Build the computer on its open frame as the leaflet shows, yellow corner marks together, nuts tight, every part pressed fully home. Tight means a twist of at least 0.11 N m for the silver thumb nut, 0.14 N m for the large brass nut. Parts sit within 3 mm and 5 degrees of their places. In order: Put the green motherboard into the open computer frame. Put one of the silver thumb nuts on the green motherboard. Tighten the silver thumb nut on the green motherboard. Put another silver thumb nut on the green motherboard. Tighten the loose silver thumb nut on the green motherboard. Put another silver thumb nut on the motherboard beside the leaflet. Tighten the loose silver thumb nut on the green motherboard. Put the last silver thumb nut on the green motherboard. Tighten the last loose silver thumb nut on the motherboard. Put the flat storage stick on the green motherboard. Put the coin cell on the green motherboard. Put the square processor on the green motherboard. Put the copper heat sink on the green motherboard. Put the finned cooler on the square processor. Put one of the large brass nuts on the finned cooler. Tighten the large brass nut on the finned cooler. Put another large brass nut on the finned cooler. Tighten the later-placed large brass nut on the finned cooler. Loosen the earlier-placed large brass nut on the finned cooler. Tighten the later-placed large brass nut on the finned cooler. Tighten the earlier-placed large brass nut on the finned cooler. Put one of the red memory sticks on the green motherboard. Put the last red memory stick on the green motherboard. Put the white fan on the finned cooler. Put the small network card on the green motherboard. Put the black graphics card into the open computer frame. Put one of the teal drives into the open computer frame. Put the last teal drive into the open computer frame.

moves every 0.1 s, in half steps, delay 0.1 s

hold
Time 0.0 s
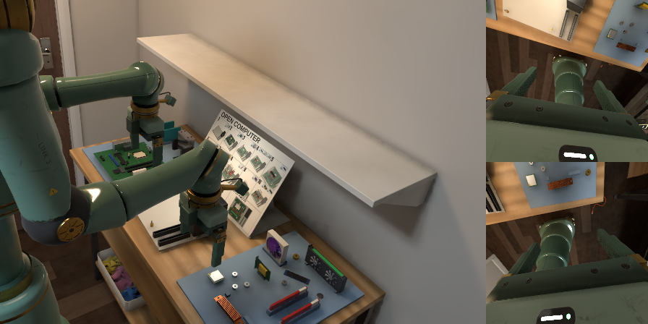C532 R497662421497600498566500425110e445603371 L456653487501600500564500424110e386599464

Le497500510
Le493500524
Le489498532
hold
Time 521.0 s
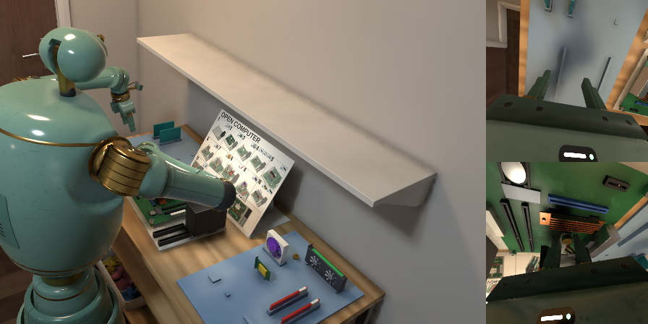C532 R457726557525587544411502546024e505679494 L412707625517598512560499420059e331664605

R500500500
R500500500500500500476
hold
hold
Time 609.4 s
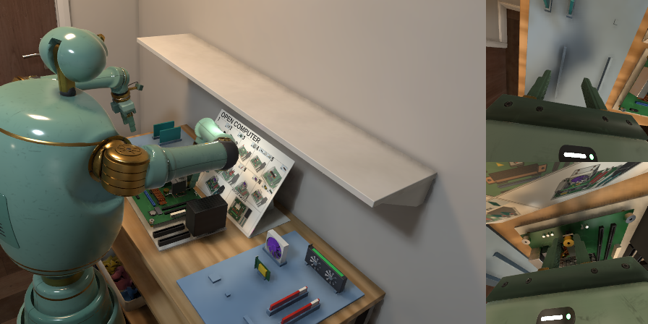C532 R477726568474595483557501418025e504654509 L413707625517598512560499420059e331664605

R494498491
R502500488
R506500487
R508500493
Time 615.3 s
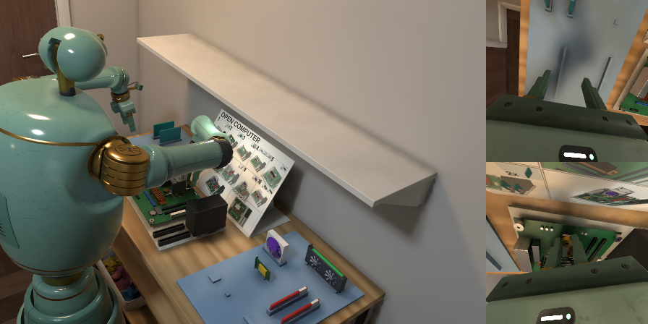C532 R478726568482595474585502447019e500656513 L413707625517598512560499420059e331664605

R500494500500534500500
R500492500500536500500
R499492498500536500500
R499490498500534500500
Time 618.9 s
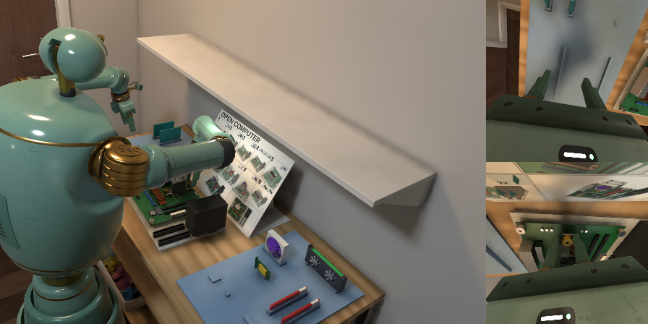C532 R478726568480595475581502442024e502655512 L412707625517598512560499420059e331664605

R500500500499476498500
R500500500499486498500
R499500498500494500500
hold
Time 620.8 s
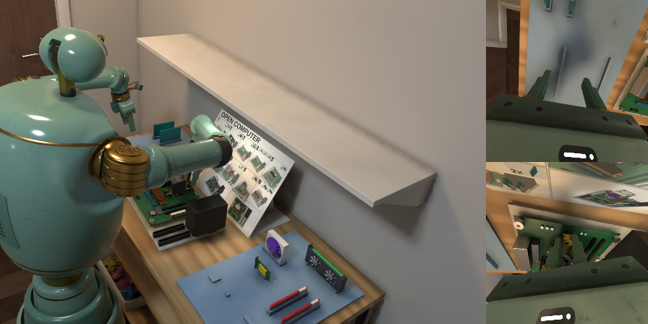C532 R478726568483595473587501451018e500655514 L413707625517598512560499420059e331664605

R497498499501526502500
R498500501501520502500
hold
R498500501500504500500
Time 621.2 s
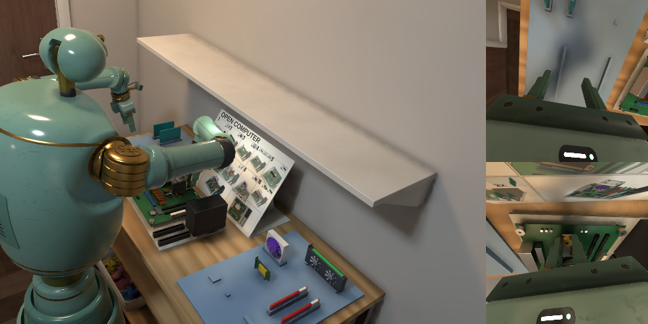C532 R478726568478595476577502436018e502655512 L413707625517598512560499420059e331664605

hold
hold
R497500499500508500500
R497500499500514500500
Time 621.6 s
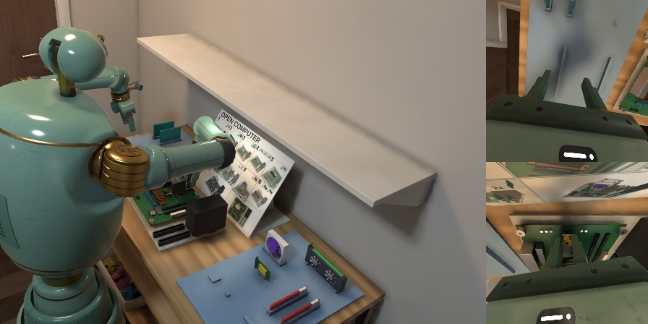C532 R478726568478595476576502435018e502655512 L413707625517598512560499420059e331664605

R497500499500524500500
R497500499500530500500
R497498499500526500500
R497498499500518500500
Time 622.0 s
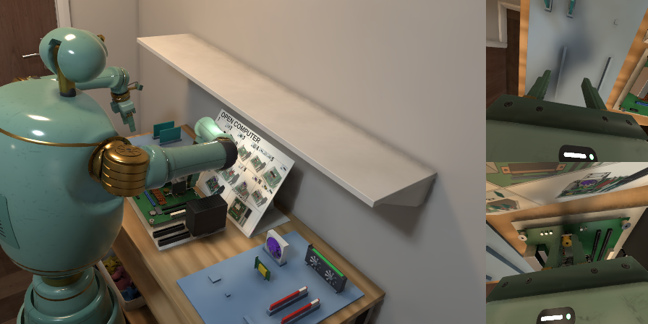C532 R478726568475595480565501424018e504655510 L413707625517598512560499420059e331664605

R497498499500510500500
hold
hold
R497498499501508502500
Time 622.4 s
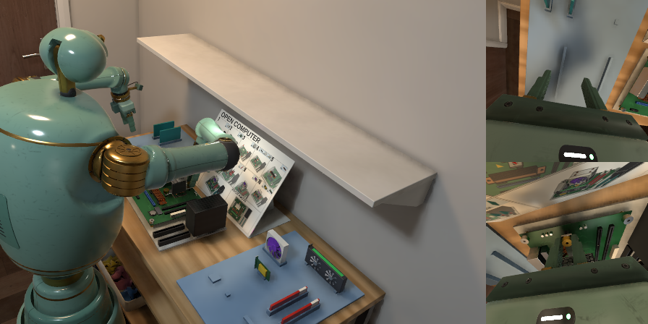C532 R478726568473595482558501419018e505654509 L413707625517598512560499420059e331664605

R497498499501516502500
R497498499500524500500
R497498499500528500500
R497498499500526500500
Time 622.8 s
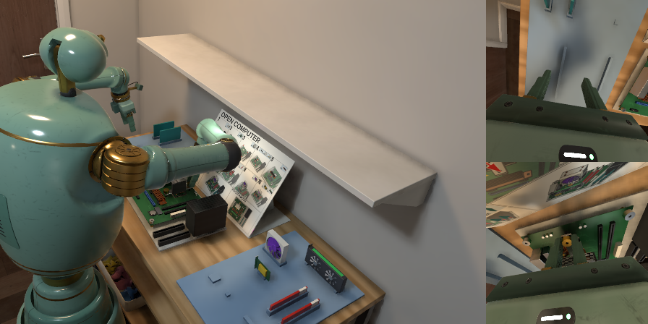C532 R478726568471595486549502413018e506654508 L413707625517598512560499420059e331664605

R497498499500520500500
hold
hold
R497500499500508500500
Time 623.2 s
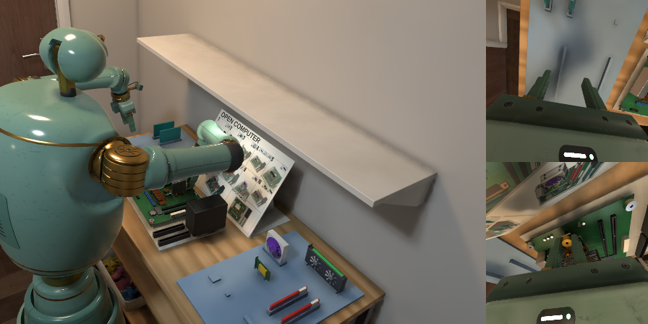C532 R477726568470595490537502407018e508654506 L413707625517598512560499420059e331664605

R497500499500516500500e504492494
R499500498501524502500
R499498498501528502500
R499498498500526500500
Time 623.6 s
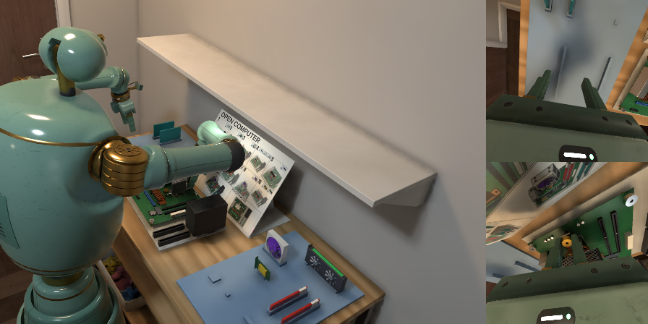C532 R477726568468595493527502404018e509653505 L413707625517598512560499420059e331664605

R499498498498520501500
hold
R502498499500504500500
hold
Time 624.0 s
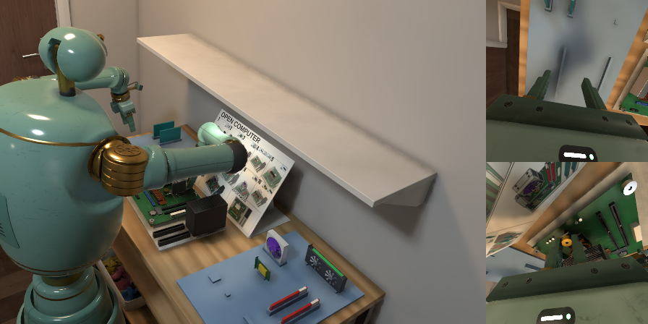C532 R477726568467594497514502401019e510652503 L412707625517598512560499420059e331664605

hold
R502498499499502498514
R502498499499502498505
hold
R499500498
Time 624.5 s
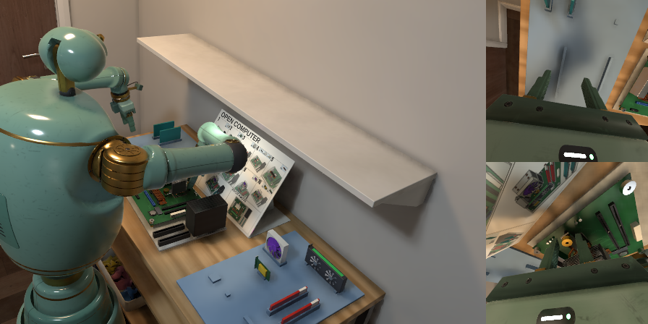C532 R477726568468595497513502401023e510652503 L412707625517598512560499420059e331664605

hold
hold
R500498500500496500500
R500498500500488500500
R498500501500478500500
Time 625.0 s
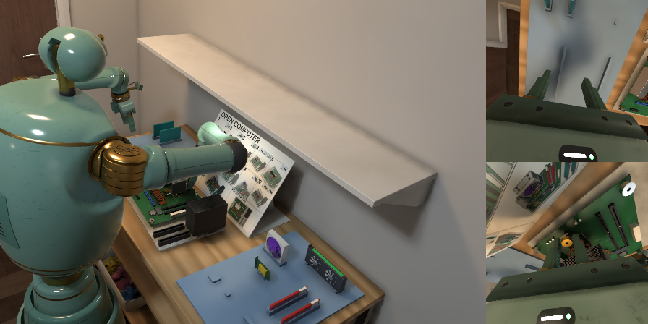C532 R477726567468595497515502401024e510652503 L412707625517598512560499420059e331664605

R497500499500470500500
R499498498500466500500
R499498498500464500500
R500500500500464500500
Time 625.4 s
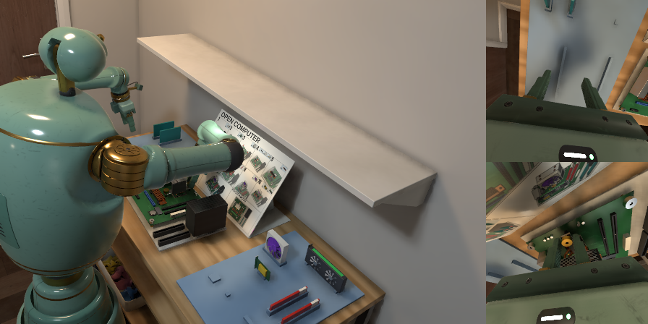C532 R477726567469595489537502407024e508653506 L412707625517598512560499420059e331664605

R500500500500464500500
R500498500500464500500
R500498500500464500500
R499500498500464500500
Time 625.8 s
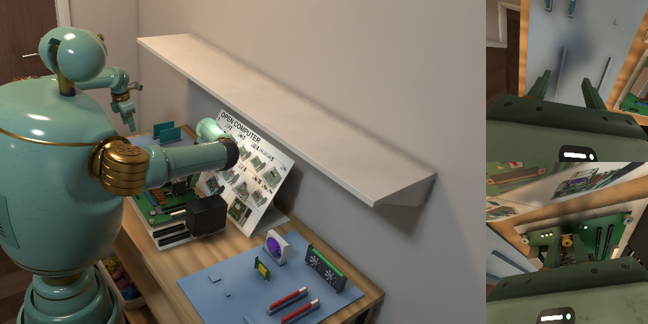C532 R478726568473595481561502421024e505654509 L412707625517598512560499420059e331664605

R499500498502464499500
R498500501502464499500
R498498501499464498500
R499498498499468498500
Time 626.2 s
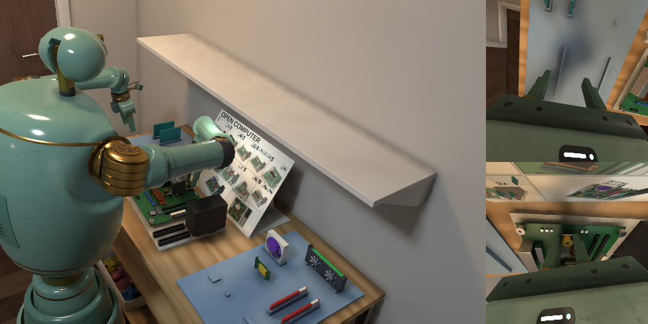C532 R478726568479595475581502441024e501655512 L412707625517598512560499420059e331664605

R499498498500476500500
R502500499500484500500
hold
hold
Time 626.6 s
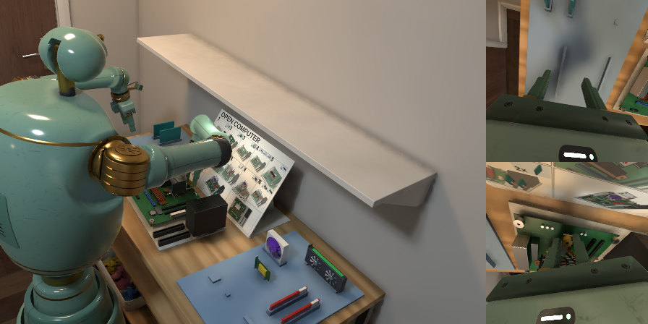C532 R478726568484595472589502455024e499656514 L413707625517598512560499420059e331664605

hold
R499498498500500500476
hold
hold
hold
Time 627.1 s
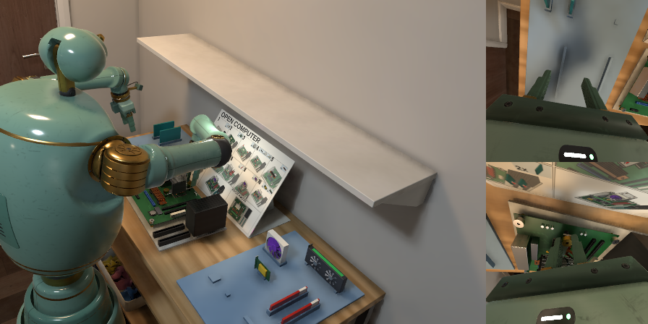C532 R478726568484595472590502455018e499656514 L412707625517598512560499420059e331664605

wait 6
R500498500500506500500
R500498500500512500500
R500498500500520500500
R499498498500524500500
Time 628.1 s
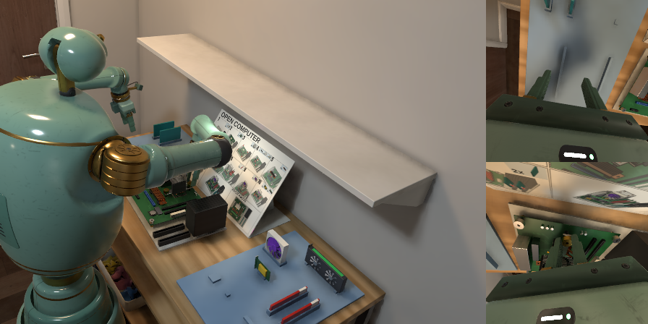C532 R478726568483595473587502451018e499656514 L412707625517598512560499420059e331664605

R499500498500522500500
R499500498500516500500
R499498498500510500500
hold
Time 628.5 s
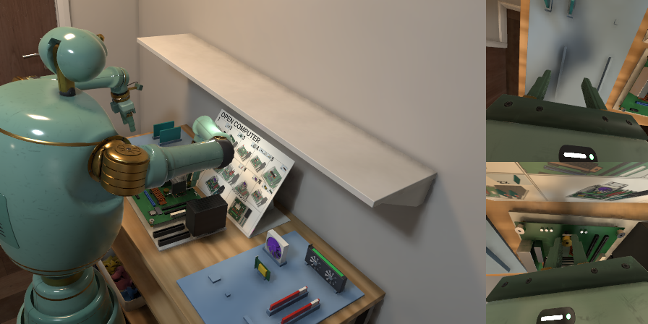C532 R478726568479595475580502440019e501655512 L412707625517598512560499420059e331664605

hold
R499498498500506500500
R499498498500512500500
R499498498500520500500
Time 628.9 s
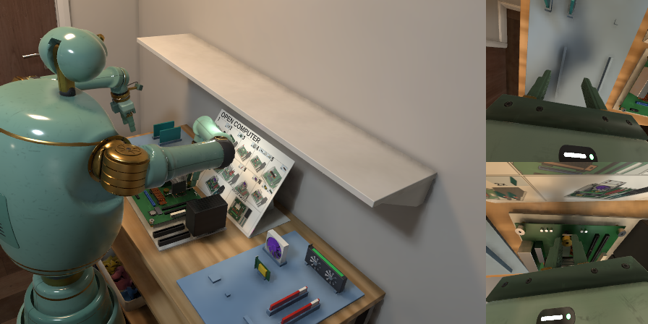C532 R478726568478595476578502437019e501655512 L412707625517598512560499420059e331664605

R499498498500524500500
R500500500500522500500
R500500500500516500500
hold
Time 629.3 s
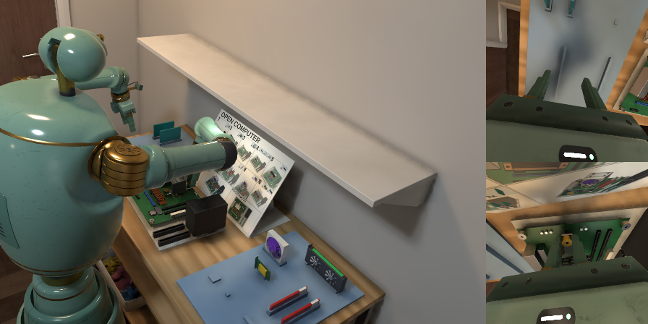C532 R478726568475595480567502426019e503655510 L412707625517598512560499420059e331664605

hold
R499500498500506500500
R499498498500512500500
R500498500500518500500
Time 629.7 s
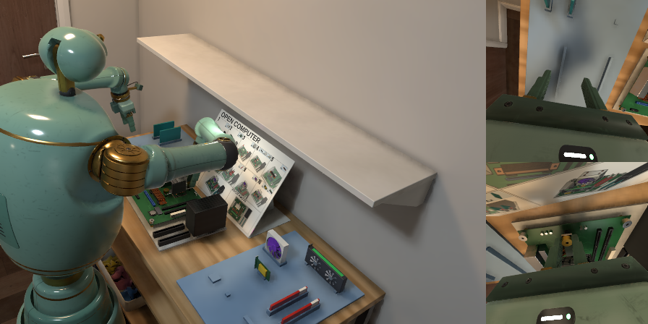C532 R478726568474595481564502423019e504655510 L412707625517598512560499420059e331664605

R500498500500524500500
R500500500500522500500
R500500500500514500500
R500500500500508500500
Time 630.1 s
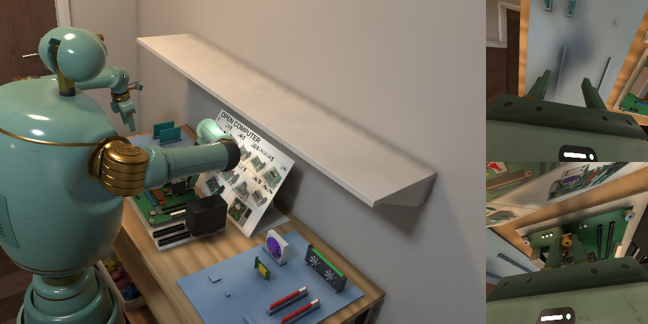C532 R478726568471595485551502414019e505654508 L413707625517598512560499420059e331664605

hold
hold
R499500498500504500500
R499500498500512500500
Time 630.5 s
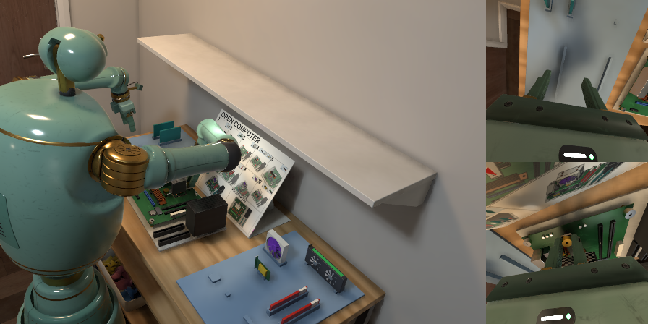C532 R478726568471595486549502413019e506654508 L412707625517598512560499420059e331664605

R500500500500518500500
R500500500500522500500
R500500500500520500500e509490494
R499500498500514500500
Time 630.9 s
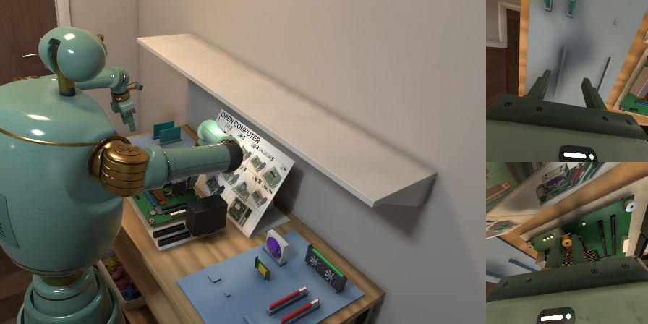C532 R477726568469595490536502407018e507654506 L413707625517598512560499420059e331664605

R499500498500508500500
hold
hold
hold
R497498499500506500500
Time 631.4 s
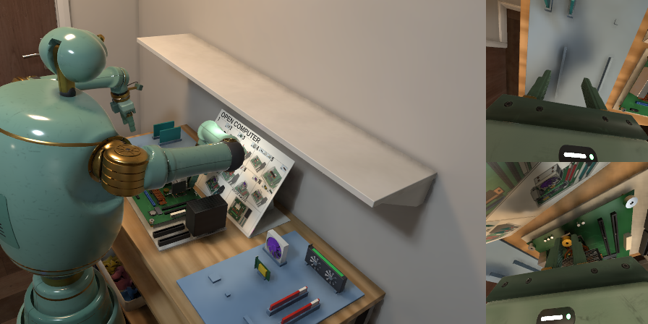C532 R477726568469595491532502405018e508653505 L412707625517598512560499420059e331664605

R497498499500512500500
R497500499500520500500
R499500498500524500500
R499500498500522500500
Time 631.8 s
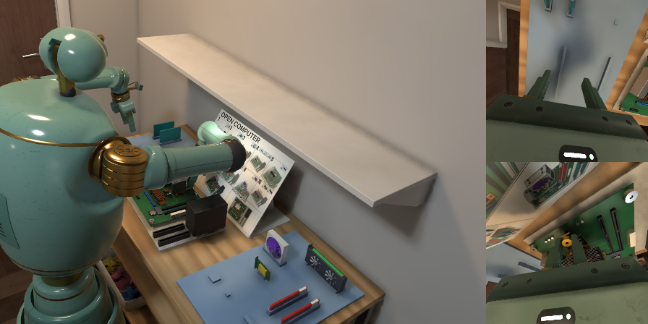C532 R477726567468595495523502403018e509652504 L413707625517598512560499420059e331664605

R500500500500516500500
hold
R500500500500504500500
hold
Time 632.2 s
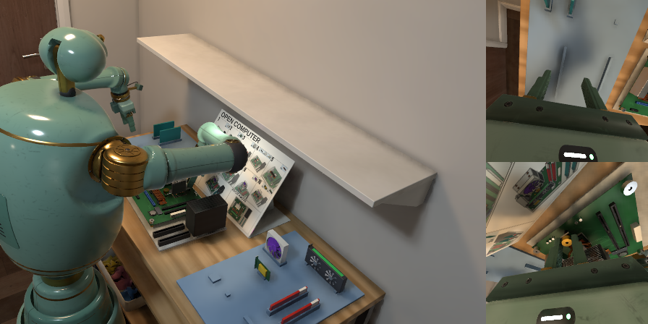C532 R477726568468595498514502401019e510652503 L412707625517598512560499420059e331664605

hold
R500500500500502500514
R500500500500502500511
hold
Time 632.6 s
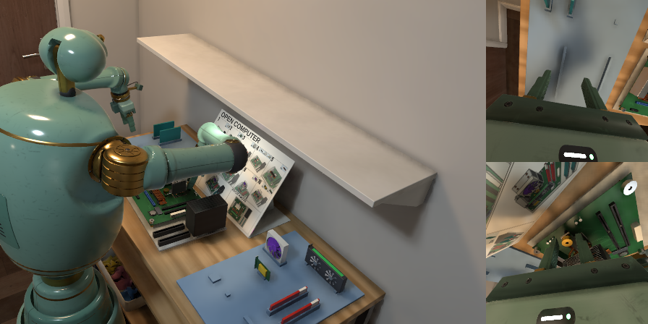C532 R477726568467595498513502401033e510652503 L412707625517598512560499420059e331664605

hold
hold
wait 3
R499494498500496500500
R501490497500490500500
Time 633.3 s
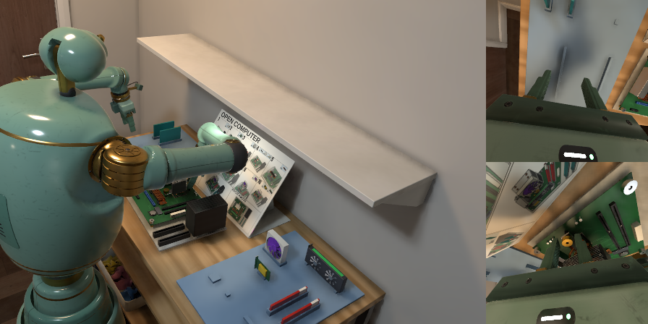C532 R477726568467595498513502401030e510652503 L412707625517598512560499420059e331664605

R502484499500484500500
R502482499500478500500
R502482499500476500500
R503484497500478500500
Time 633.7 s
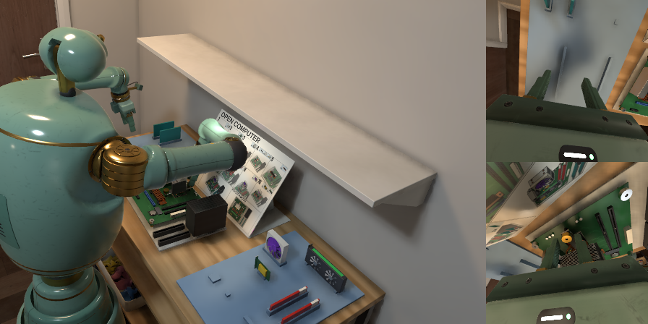C532 R478723567468595494527502404030e510651504 L412707625517598512560499420059e331664605

R509490486499476498500
R517498474499476498503
R520502470500476500500
R522504470502474499494
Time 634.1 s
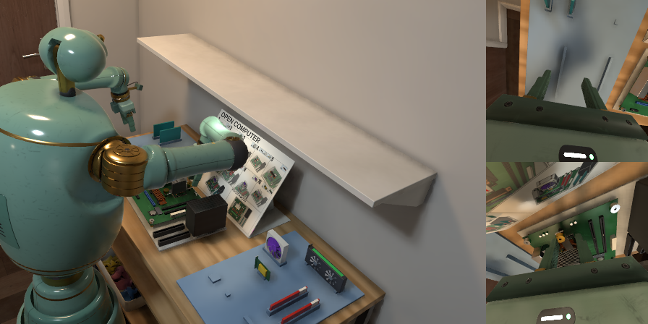C532 R481721564470595488543502410033e510650503 L412707625517598512560499420059e331664605

R522504470501474497500
R522502470501476497500
R522502470499476498500
R520500470499476498500
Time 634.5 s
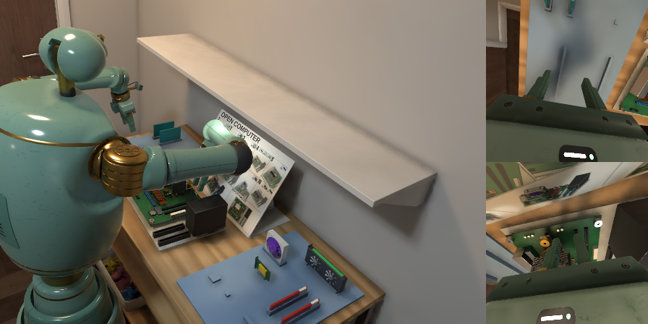C532 R486722558474595484560502420027e514650499 L412707625517598512560499420059e331664605

R520502470499474498500
R519502471501476497497
R515502477502482499507
R511498485500488500500
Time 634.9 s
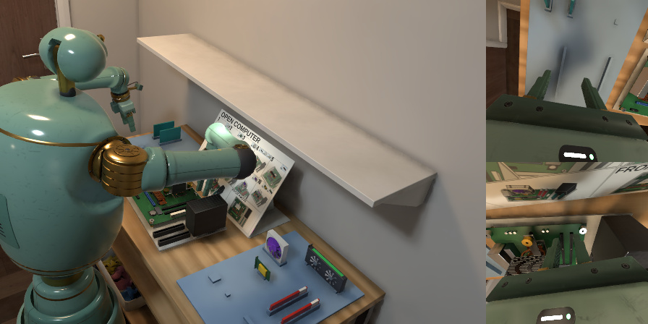C532 R490723551479596480574502432024e516651495 L412707625517598512560499420059e331664605

R505498491
R501500497500498500500
R499500498500498500500
hold
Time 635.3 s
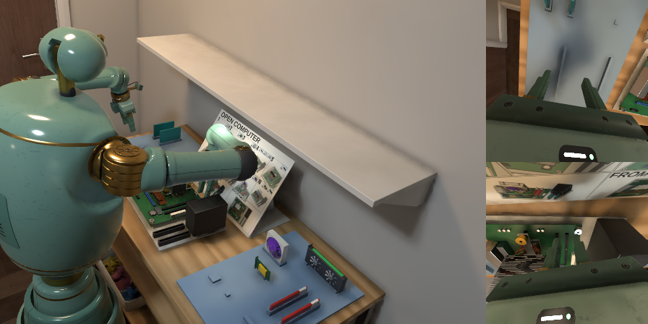C532 R492723550480596479576502435024e517651493 L412707625517598512560499420059e331664605

hold
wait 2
R502496499500502500500 L501498493501506502500
R505494496 L504498488501514502503
R510492492500504500500 L508496482500524504500
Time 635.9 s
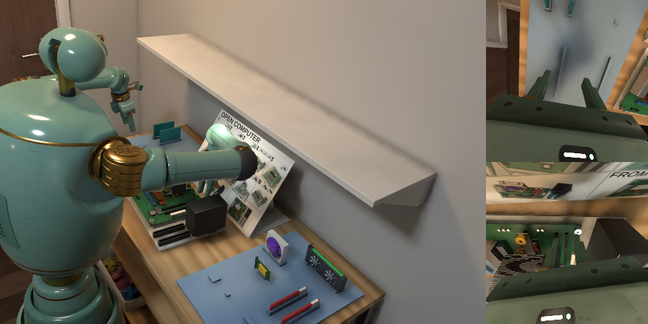C532 R492723550480596479576502435024e517650493 L413707624517598512559500419059e332664605

R511490489500506500500 L510494477500530504493
R513490489500506500500 L513494473500532506500
R513490489500506500500 L512496471500532506500
R515490490500506500500 L512496471500534504500
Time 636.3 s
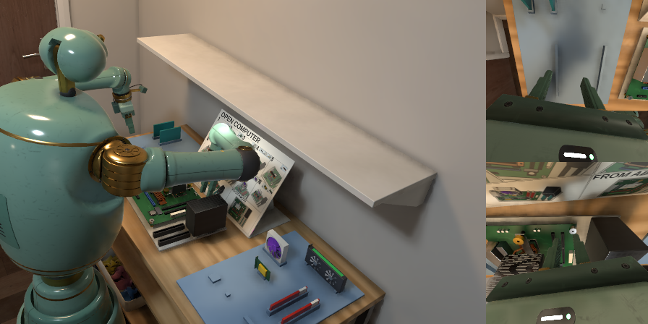C532 R494721548479596480574502433024e519649490 L414706619516598509540502409056e334665606

R513490490500506500500 L510498472500534506496
R510490492 L510498472500534506500
R506494493500502500500 L511498474500532504500
R503496497 L510498472500532504500
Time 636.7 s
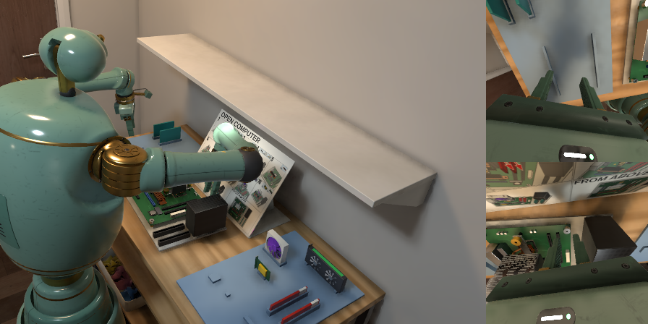C532 R497719546478596481571502430024e520648487 L416706613513599505515503401052e338665607

L510496472500534506496
L510496472500534506500
L510496472500532506500
L510498470500532506500
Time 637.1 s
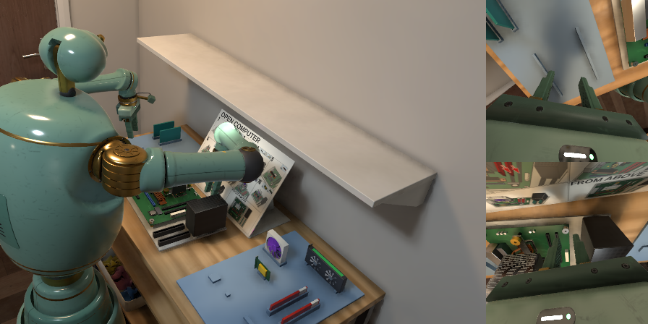C532 R497718546478596481571502429024e520647487 L417705607510599502490503401048e342666608

L509496473500532506496
L509496473500532504500e523506499
L510496472500534504500
L510496472500534506500
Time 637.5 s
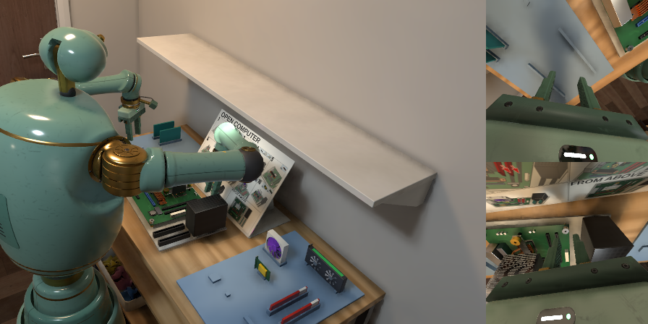C532 R497718546478596481571502429024e520647487 L419705601506600500465502406044e347666608

L510496472500532506496
L513494473500532506500
L512494471500534506500
L511498474501534504500
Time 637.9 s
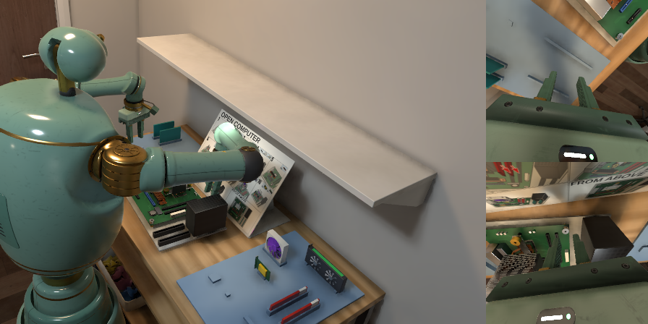C532 R497718546478596481571502429024e520647487 L421704595501600500443501418040e353666609

L512502476503536501500
L513502478504536500500e521516494
L512502476506536500497
L512502476507536501500
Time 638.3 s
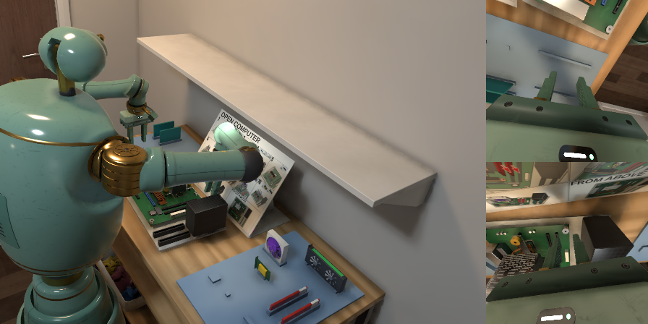C532 R497718546478596481571502429024e520647487 L423704591499600502422501437040e358667609

L512502476505534502506e520496501
L512502476504536500500
L512502476506536500500
L512504476506536500500e520498501
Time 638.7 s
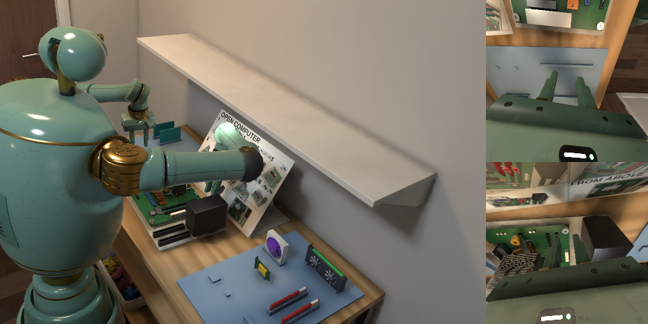C532 R497718546478596481571502429024e520647487 L425705587500600507408502461036e363668608

L511502474504536500497
L512502476504534500507
L512502476507536501500
L512504476507536501500e520498496
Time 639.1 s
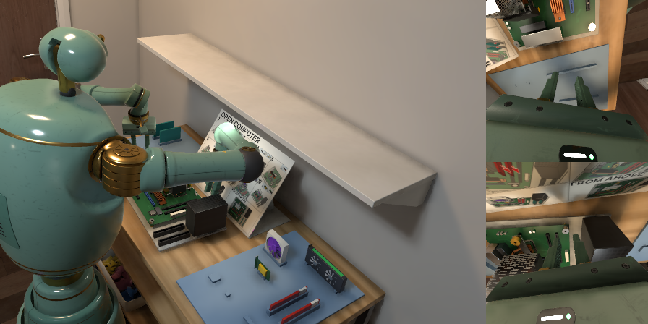C532 R497718546478596481571502429024e520647487 L428705582502599511401503487033e367668608

L513502478504536500500
L513502478504536500500
L514502475506536500496e522504496
L516502474506536500500
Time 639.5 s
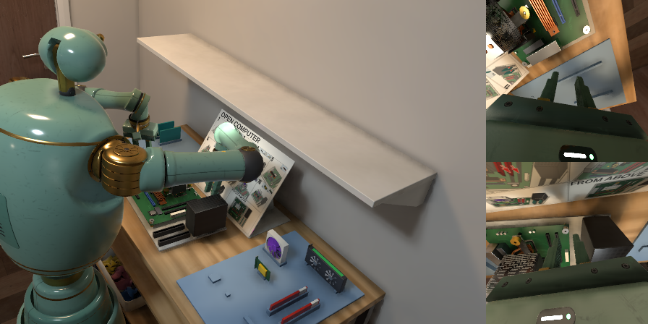C532 R497718546478596481571502429024e520647487 L430706578504599514401502515033e372669606

L514502475504536500500e521502494
L513502473505536502500
L513502473504534500500
L520506470506532498500e522514485
